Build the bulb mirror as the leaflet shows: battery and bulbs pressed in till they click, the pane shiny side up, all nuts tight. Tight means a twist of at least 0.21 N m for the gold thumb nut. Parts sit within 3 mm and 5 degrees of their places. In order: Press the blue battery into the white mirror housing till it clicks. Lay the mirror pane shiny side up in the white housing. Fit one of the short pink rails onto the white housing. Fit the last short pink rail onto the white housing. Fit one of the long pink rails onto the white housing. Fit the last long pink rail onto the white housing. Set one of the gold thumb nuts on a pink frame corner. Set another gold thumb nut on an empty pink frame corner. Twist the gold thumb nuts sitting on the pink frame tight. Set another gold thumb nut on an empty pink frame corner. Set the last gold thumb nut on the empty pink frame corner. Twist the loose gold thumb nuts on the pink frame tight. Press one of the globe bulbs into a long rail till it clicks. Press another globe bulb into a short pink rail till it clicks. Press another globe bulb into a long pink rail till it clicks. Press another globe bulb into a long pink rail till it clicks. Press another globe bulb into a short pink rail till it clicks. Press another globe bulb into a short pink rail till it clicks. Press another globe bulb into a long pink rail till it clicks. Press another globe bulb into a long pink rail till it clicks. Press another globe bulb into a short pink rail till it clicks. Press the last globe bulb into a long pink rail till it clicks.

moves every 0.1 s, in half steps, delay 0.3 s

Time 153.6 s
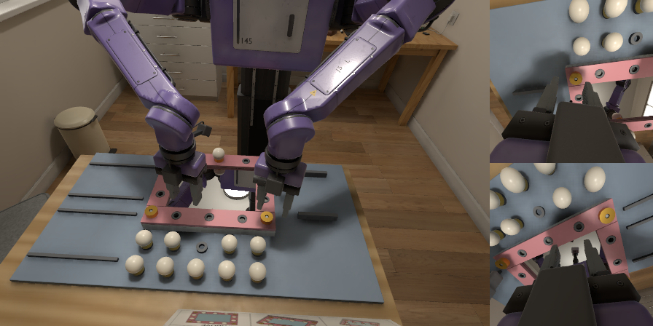C544 R466623344497600497405498532047e426532408 L517621335495599487406499534047e576527388

R485524452 L479524464
R494516479
hold
L501500498
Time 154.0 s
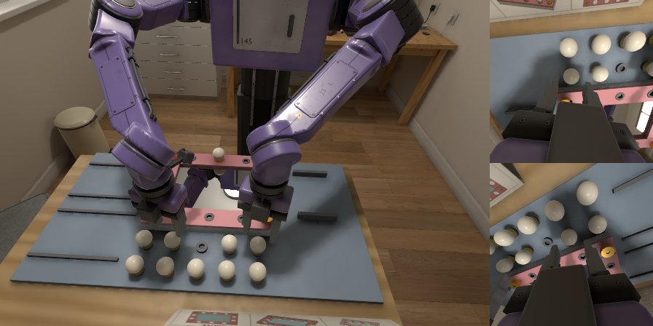C544 R461626329498600501405498532047e436544402 L511625323494599484405499531047e567537387

hold
R501500498500500500500
hold
hold
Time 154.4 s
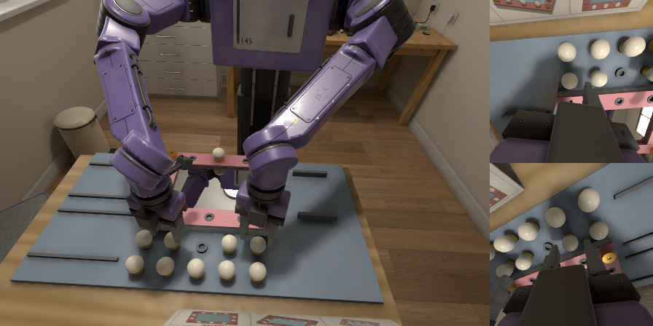C544 R460627328498600500405498531047e437545402 L510625323494598483405500531047e566538387

hold
R503508503 L501520502
R507520504 L502540501
R507532504 L504560501
R506542502 L504564501
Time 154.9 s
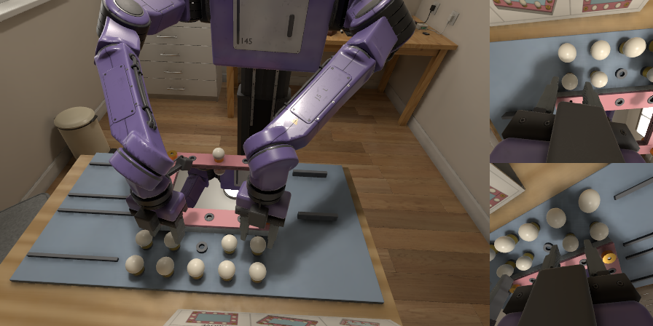C544 R461627328498600501405498531047e437545402 L510625323494598483405500531047e566538387

R502548499 L504548501
R500550500
R500538500
hold
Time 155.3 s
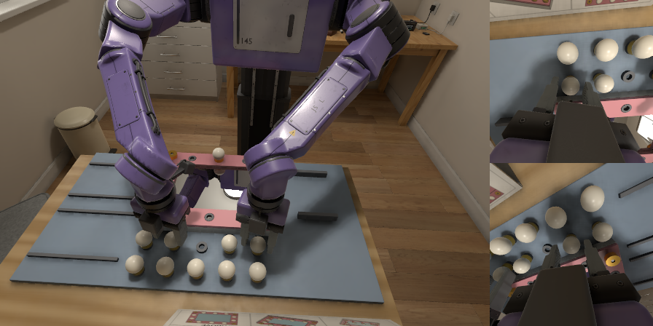C544 R461632328498600501405498532047e439548401 L511634323494598483405500530047e564544387

hold
hold
R500498500500500500480 L502498501499500502479
hold
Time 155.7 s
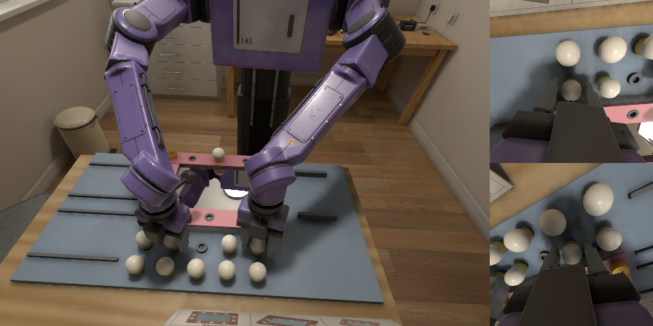C544 R461638328498600501405498531047e440551401 L511636323494598483405500531047e564545387

hold
R502500501 L499500502
R502500501500500500492
hold
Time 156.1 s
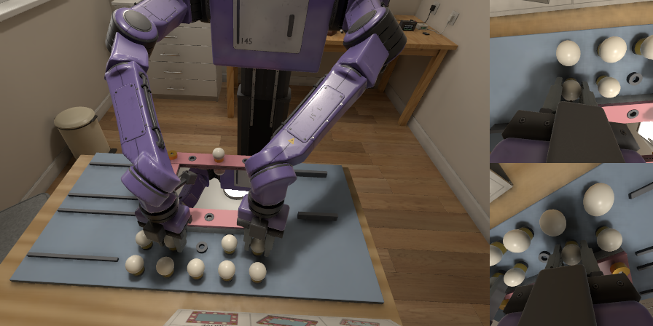C544 R461638328498600501405498531034e440551401 L511636323493598483405499531034e565544386

L500500500
hold
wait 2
R500478500 L498480499
R501454504 L498456501e513474500
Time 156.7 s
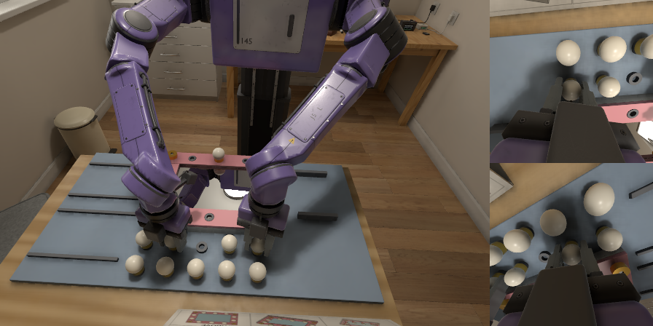C544 R462638328498600501405498532034e440551401 L511636323493598483405499531034e565544386

R502432520e460450513 L501430504e519454500
R502428542 L504416516e527438502
R504444576 L508426542e534424506
R505468606 L509446572e539418510
R504490631 L513472600e539416516
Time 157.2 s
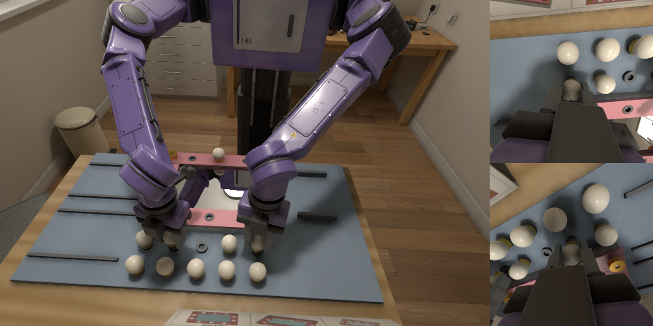C544 R462631330498600501405498532034e435544403 L511630323493598482405499531034e567538386

R504498645 L516488618e533418521
R504502650 L519496629e528420525
R508500653 L521498638e520422531
R509500655 L521500638e510426535
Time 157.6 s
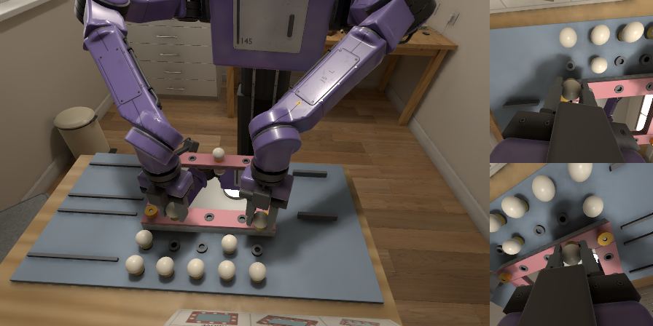C544 R462626345497600500405498531034e422534410 L512621334493598482405499531034e573525389

R508498657 L519504636e500434535
R507500657 L519516623e488448532
R505504648 L517526608e478464525
R502516618 L514536577
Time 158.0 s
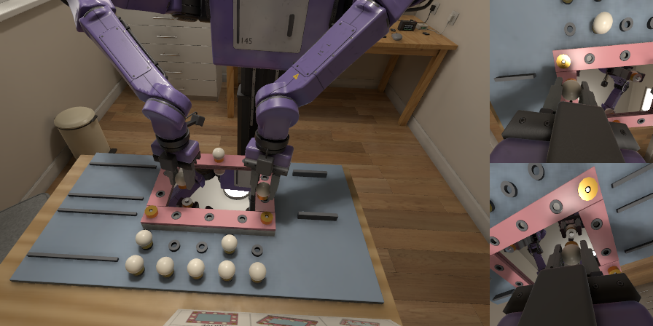C544 R463626369498600500405498531034e411527420 L515621355493598482405499531034e576512394

R503524580 L508538549
R500524542 L506530523
hold
hold
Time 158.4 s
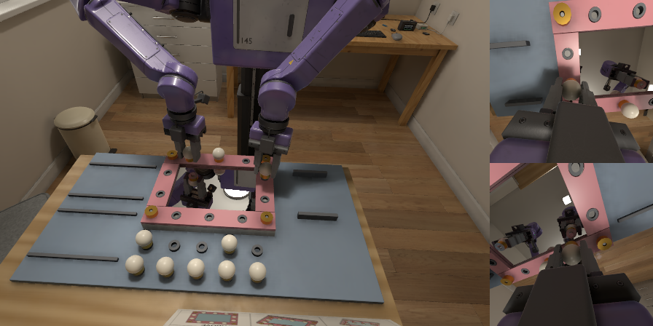C544 R464627392498600500405498531034e405525428 L517624372493598482405499531034e572507397

R501500502
hold
hold
hold
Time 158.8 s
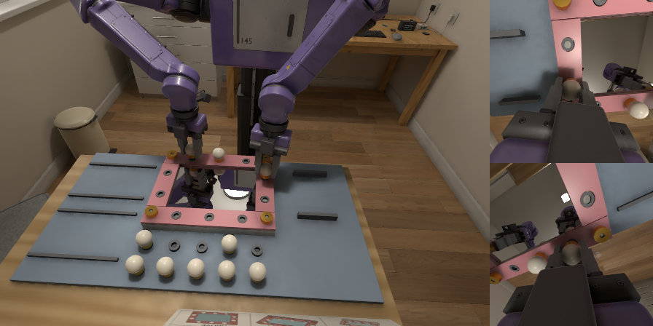C544 R464629395498600501405498532034e405525428 L518627373493598483405499530034e570508397

R500500500
hold
hold
R498502499 L498500499
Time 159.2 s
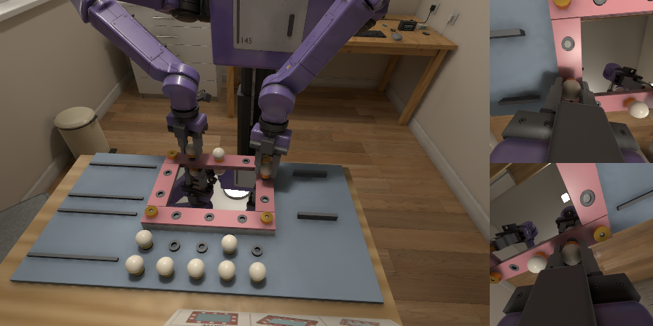C544 R464629395498600501405498532034e405525428 L518627373493598483405499531034e570508397

R496504499
R494510498 L498508501
R496516499 L498514501
R498520499 L499522502
R500522500 L500522500
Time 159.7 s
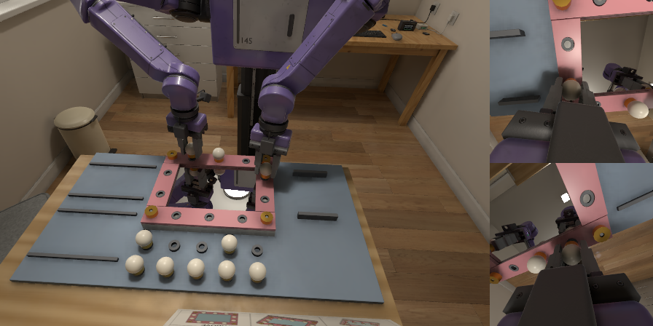C544 R463629395498600501405498532034e405525428 L518627373493598483405499531034e570508397

R500516500
hold
R500504500 L499502498
R499500502 L499498498
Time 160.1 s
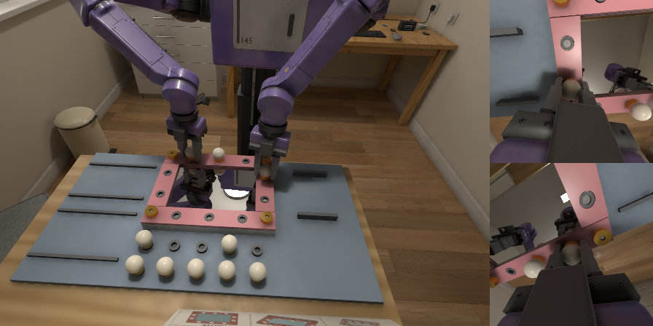C544 R463632395498600501405497531034e405526426 L518630374493598483405499531034e568510397

hold
R499498502
hold
hold
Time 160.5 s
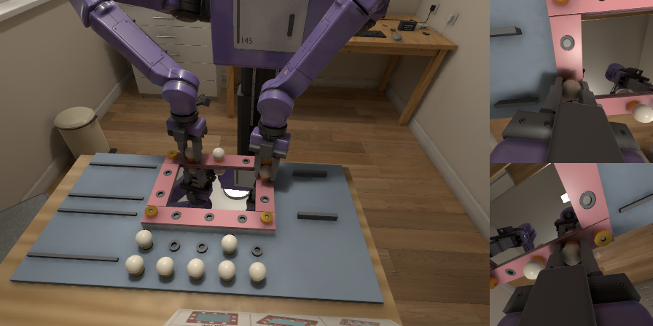C544 R463632395498600501405498531034e405526427 L518630374494598483405499531034e568509397

R499498502500500500514 L499498498500500500514
R499498502500500500511 L499498498500500500511
hold
R500500500
R500496500 L500496500
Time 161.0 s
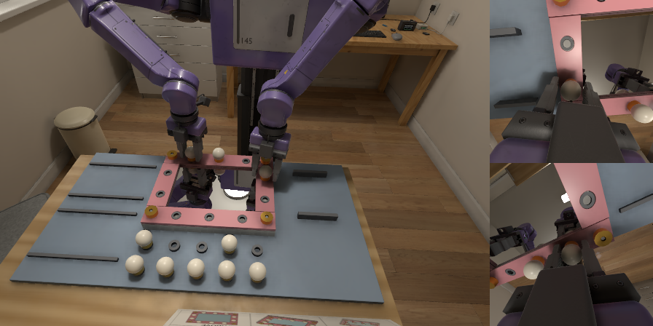C544 R463632395498600501405498531045e405526427 L517630373494598483405499531045e568509397

R500478500e492496512 L500480500
R499454498e489484522 L499460498
R496436484500500500505e490478526 L495440490500500500505
R490432464e496476520 L489432480498500499500
R479450425500500500497e506488500 L479448454498500501497
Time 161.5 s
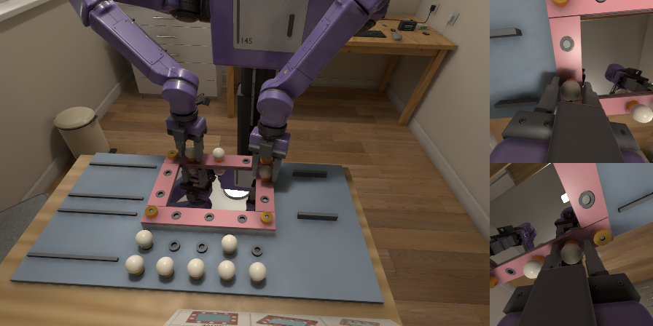C544 R463631395498600501405498531045e404525428 L517629373494598483405499531045e570508397

R469476390e515504477 L466472427495500503500
R460498364e525518458 L455496401493500502500
R455510354e533528447 L447508387493500502500
R455512352e538532443 L444510382491500503500
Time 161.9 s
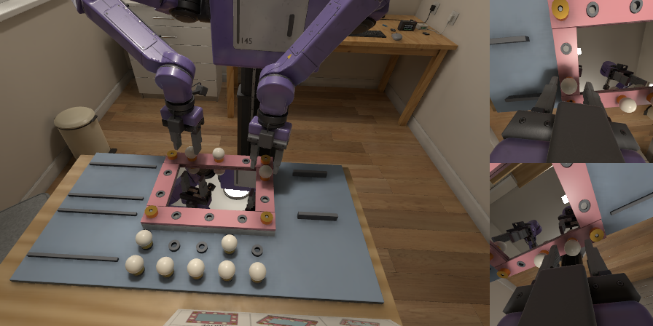C544 R461621389498600500405498532047e404523430 L515619369493598481405499531047e573507398

R456510355e543538440 L444510382491500503500
R458508356e550544438 L444510382489500503500
R459508354e560550435 L442512382489500503500
R456510351e571558432 L442514382491500503500
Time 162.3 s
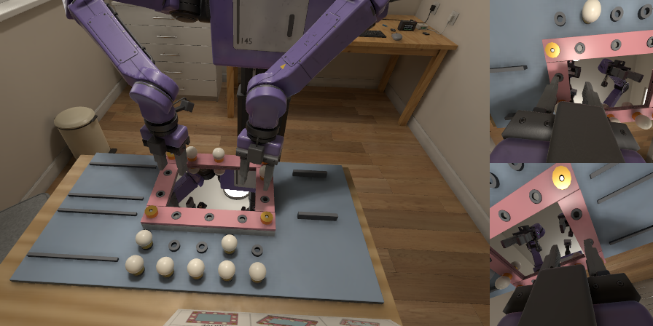C544 R454622366498600501405498532047e410528421 L507620351492597478405499531047e569517393

R456514357e579568432 L447514387491500503500
R465522387e573566445 L460520412491500503500
R477528424e558558461 L474524442
R489524461 L486522471
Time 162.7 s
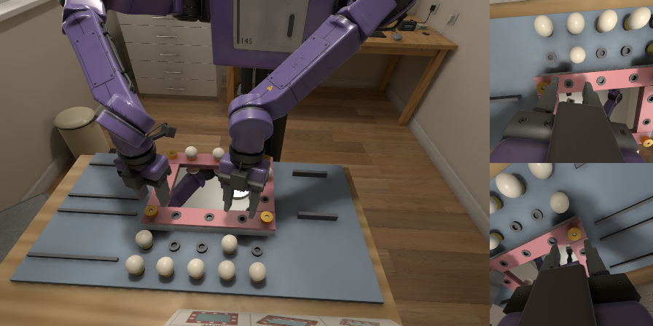C544 R448623342498600502405498532047e421536410 L498622333491596474405500531047e561531389

hold
hold
hold
hold
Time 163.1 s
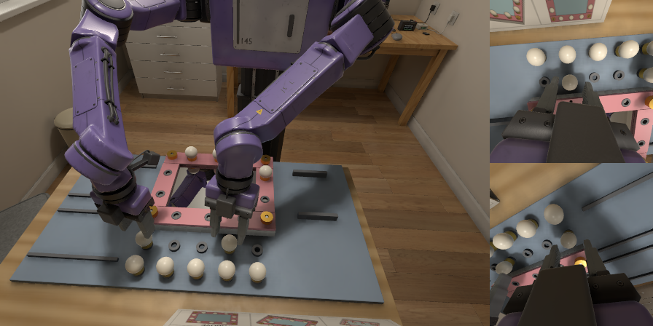C544 R444627330498600501405498532047e429544405 L494625323490595471405499531047e556540389

hold
R506508500 L502520499
R510518501 L502540499
R512532502 L504558501
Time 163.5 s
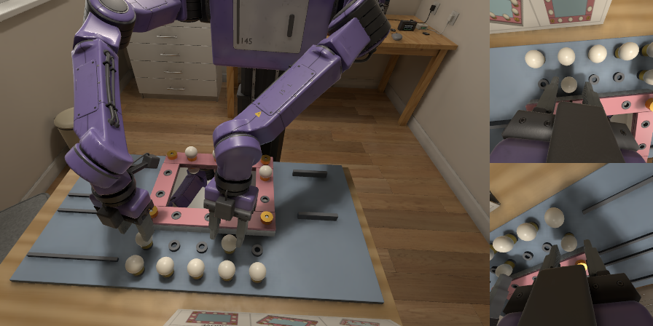C544 R444627329498600501405498532047e429544405 L494626323490595470405499531047e556540389

R508542502 L502560501
R504550501 L502546501
R500550500
R498536499
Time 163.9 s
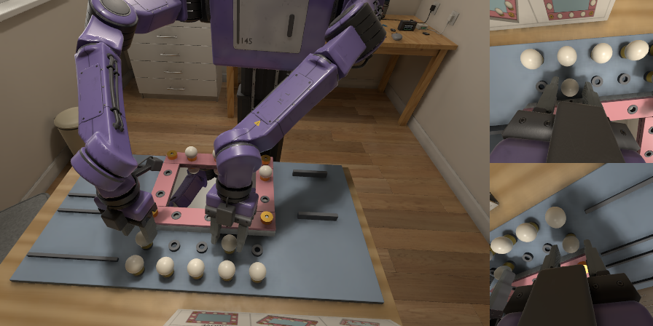C544 R445631329498600501405498532047e430546405 L494633323490595470405499531047e555544389

R500520500
hold
hold
hold
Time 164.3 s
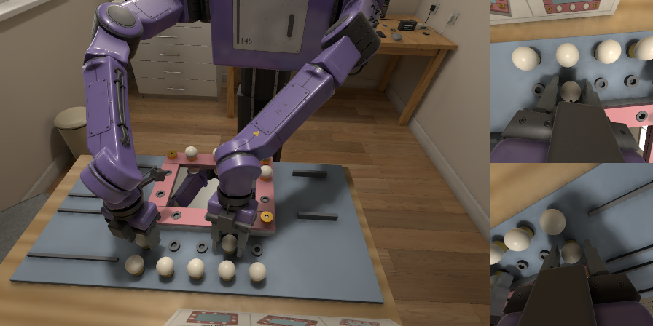C544 R445638329498600501405498532047e432550404 L494636323490595470405499531047e554547390

R500500500500500500480 L500498500500500500480
hold
hold
hold
hold
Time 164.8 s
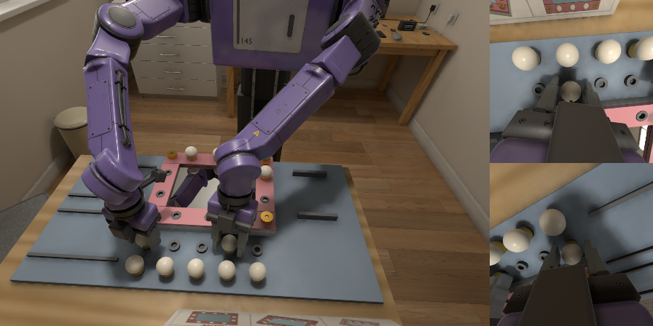C544 R445638329498600501405498532034e432550404 L494636323490595470405499531035e554547390

R500500500500500500492 L500500500500500500492
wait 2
R501478502 L499478502
R501456502 L501456504
R502428507e476456511 L504432516e528438496
R503416518 L507426538
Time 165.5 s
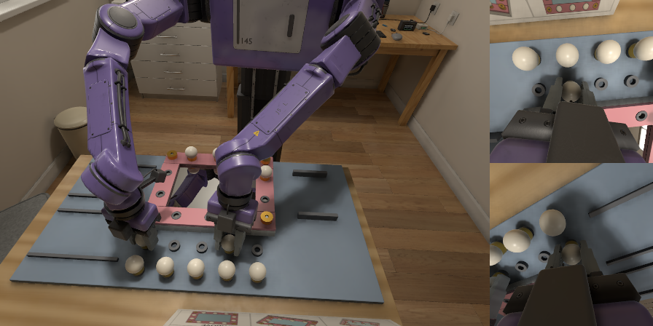C544 R445638329498600501405498532034e432550404 L494636323490595470405499531034e554546390

R506426544 L514444571
R507448573 L520468606500500500500
R508474605e422440558 L524490633
R510490626e419448567 L524498647e506398535
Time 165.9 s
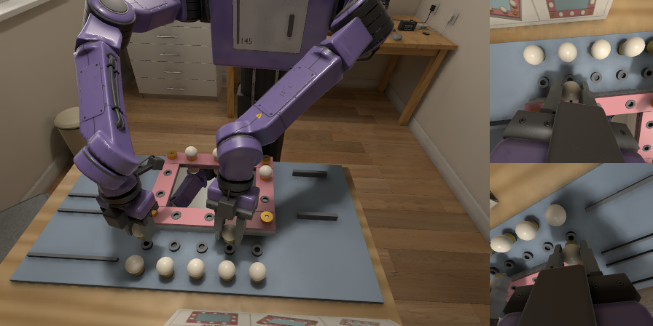C544 R446626331498600500405498532034e427541406 L495625327490595470405499531034e559535389

R510498639e422456572 L524502654e493406542
R509500641e427462574 L524502656e482414551
R509500641e435468576 L526502654e471416560
R509502636e442478574 L527500652e465422567
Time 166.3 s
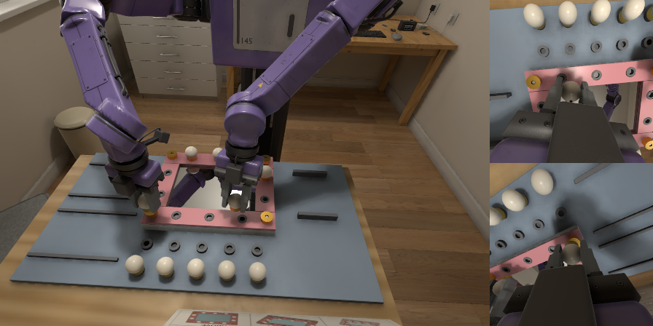C544 R447623349498600500405498532034e414532416 L498624349489594469405499531034e560518394

R508512624e452488563 L529500651e476438558
R506524604e463500547 L529504645e491458537
R504536575 L523514616e501486511
R505538545 L515524580e502508492
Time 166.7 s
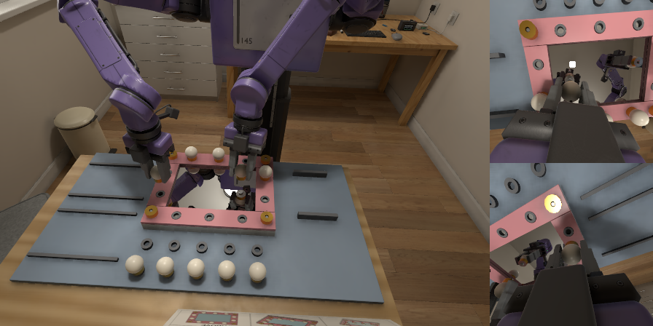C544 R448623371498600500405498532034e404527428 L502623373489595469405499531034e555505404

R504530522 L506522542e500516487
L502516520
hold
R499500502
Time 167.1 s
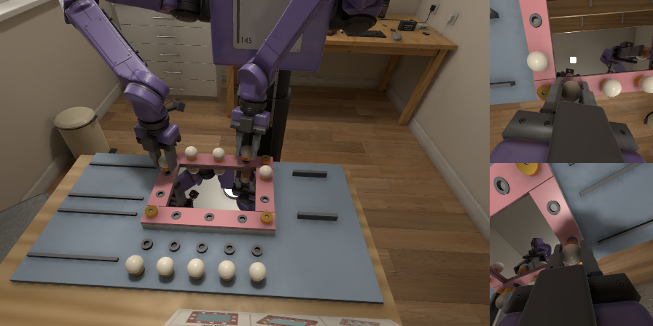C544 R449628381498600500405498532034e401529431 L505626389490595470405500531034e555504405

hold
hold
R499500498 L497500497
R497500495 L495502496
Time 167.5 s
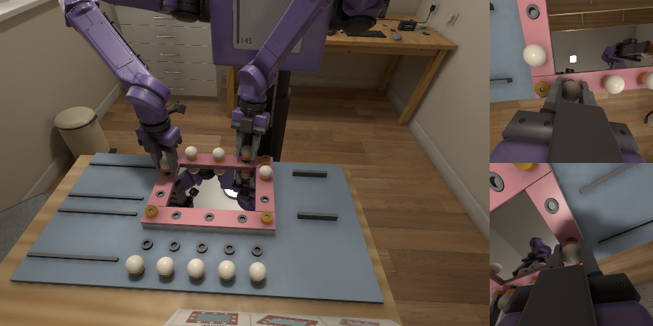C544 R449629381498600501405498532034e401529431 L505627389490595470405500531034e555505405

R497506495 L492510498e497514491
R497514495 L494516498e501520484
R499522498 L496522499e503526478
R499524498 L499522498e505526478
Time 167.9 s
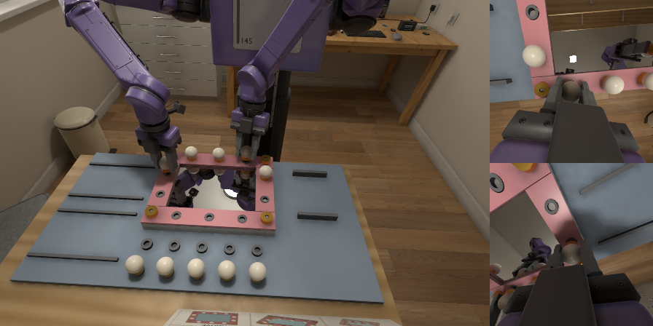C544 R448629380498600501405498532034e401529431 L504627389490595470405500531034e555505404

hold
R499510498
R498502499 L498502499
R498498499 L496498499
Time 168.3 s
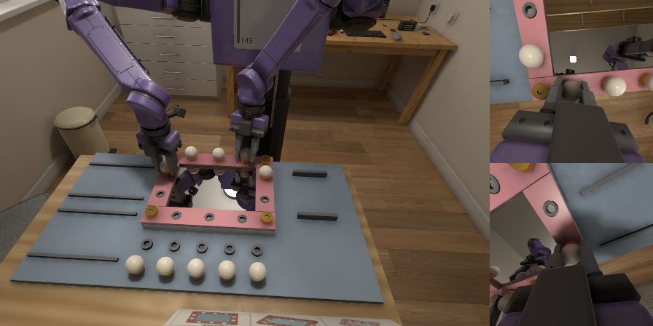C544 R448632380498600500405498532034e401531430 L504630389490595470405500531034e555509401

L496496499
hold
hold
hold
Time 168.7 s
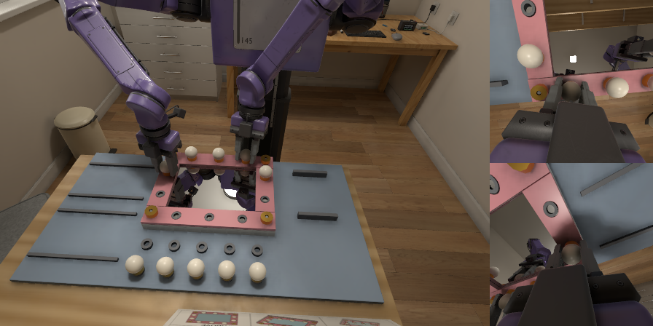C544 R448632380498600501405498532034e401531430 L504630389490595470405500531034e555509401

L500500500
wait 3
R498498499500500500514 L500500500500500500515
R498498499500500500511 L500500500500500500511
hold
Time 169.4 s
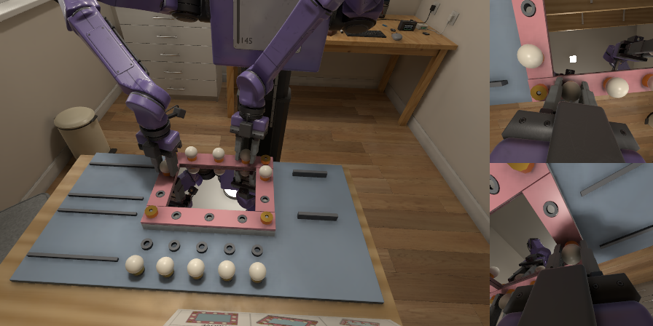C544 R448632380498600501405498532034e401530430 L504630389490595470405500531034e555509401

hold
R500492500 L499492502
R502476501 L498470501
R502458499 L497448495
R504440495 L498432485500500500505e546466508
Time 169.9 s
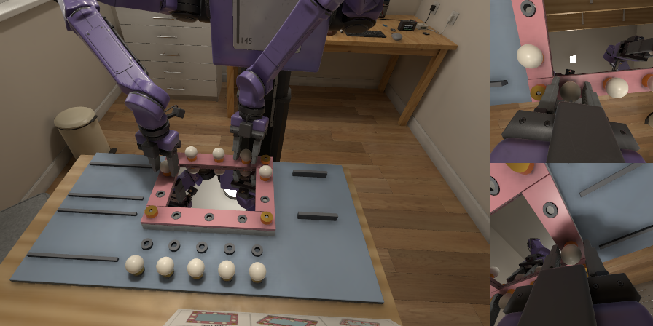C544 R448632380498600501405498532045e401530430 L504630389490595470405500531045e555509401

R506438481498500501505 L501432463498500501500e554474500
R510450453493500504500 L505452428498500501497e555494485
R513470424488500505497 L506474397496500501500e547514475
R516488398484500505500 L509496375496500501500e540532466
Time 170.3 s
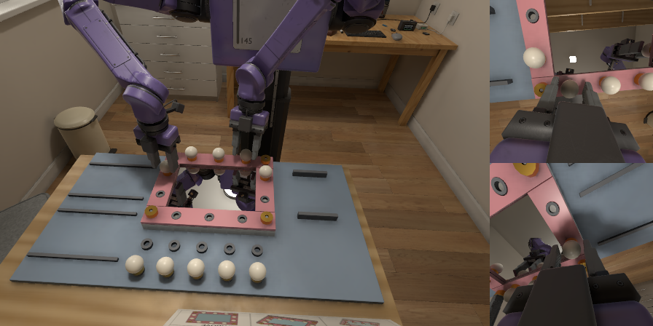C544 R448625379498600500405498532046e401527432 L504623388490595470405500531050e561504403

R518502386482500505500 L507506366496500501500e534542462
R521506383481500507500 L506510364495500503500e529550461
R522508381479500506500 L507510362495500503500e524556461
R522508381479500506500 L509510362493500502500e521558465
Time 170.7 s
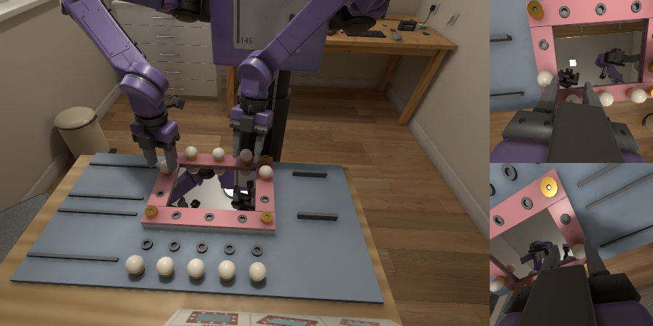C544 R450620368496600494405498532047e406525426 L505618372489594468405500531047e568508398

R520508381479500506500 L509508361493500502500e518562468
R518508378479500506500 L507506360493500502500e511564470
R518508378479500506500 L505504359493500502500e504570472
R518506378477500506500 L503504361493500502500e496576474
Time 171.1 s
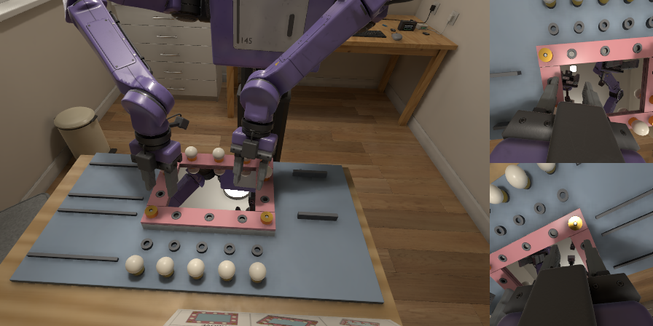C544 R454622349492598484405498532047e416528416 L506620350488593466405499531047e572517392

R518504380479500508500 L502504363493500502500e487578479
R520506381479500508500 L504506363493500504500e481586482
R518510393479498506500 L504512376493500504500e472586487
R514520421482498505500 L506522406e475576494
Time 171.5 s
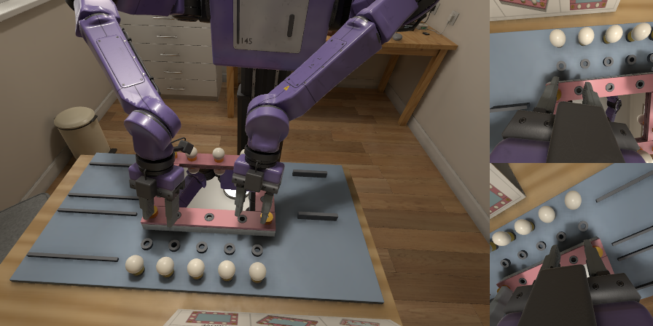C544 R457623329489596474405498532047e426534408 L507621328488592463405500531047e572529388

R507520450 L505524441
R501516477 L500518473496500501500
R499508491496500501500
hold
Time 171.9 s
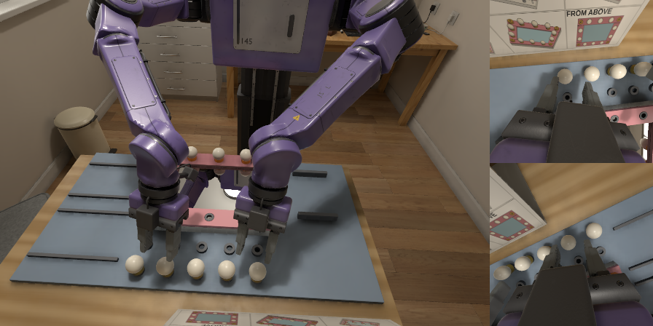C544 R460625313486592465405498532047e436541402 L509623309486591461405499531047e568542386

hold
hold
R501508502 L504508501
R504518507 L508518500
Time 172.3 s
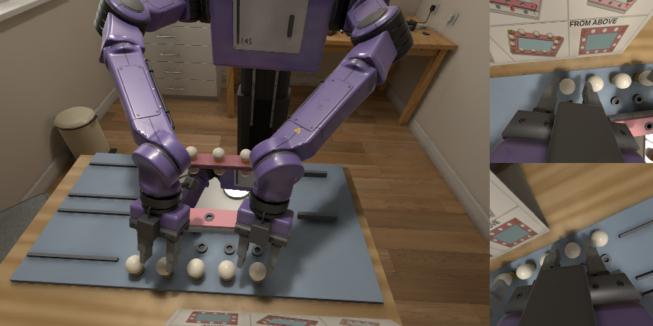C544 R460627311486592462405498532047e437542402 L508625307486590459405500531047e568543386

R503532509 L510532501
R502542507 L506542500
R501548502 L504550499
R500548500 L501550498
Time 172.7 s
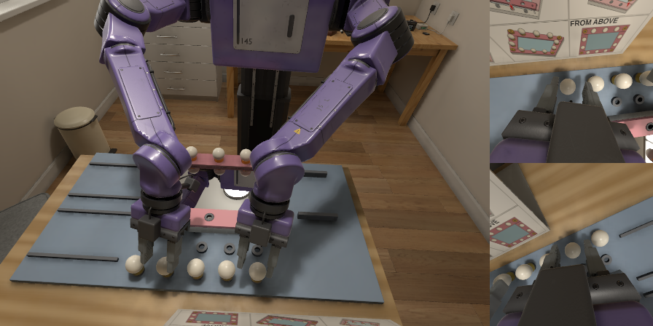C544 R460628312486591462405499532047e437543402 L509626307486590459405499531047e568544386

R500534500 L500538500
R500520500
hold
hold
